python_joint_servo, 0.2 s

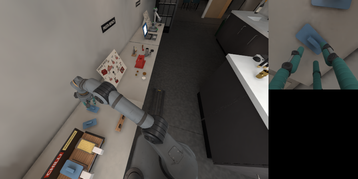R joints -55 -21 63 51 -16 66 -28, 269 665 77, 1 17 -99, -100 8 0, 50. Torso joints 792. Base. Camera 12 190 779, 59 18 -79, 29 -96 0
arm.servo_j([-0.966, -0.369, 1.096, 0.887, -0.283, 1.160, -0.492])
arm.gripper.move(0.050)
torso.move(0.792)
base.move(0.000, 0.000, 0.000)

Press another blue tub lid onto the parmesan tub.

arm.servo_j([-0.962, -0.377, 1.095, 0.896, -0.278, 1.143, -0.483])
